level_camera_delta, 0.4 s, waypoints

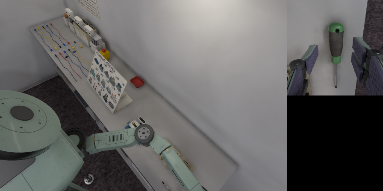R 257 996 39, 0 100 1, -76 0 -65, 54. Base. Camera 1094, 2 81 59, 100 -3 0

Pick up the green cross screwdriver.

R494518506499500500500 B500500500
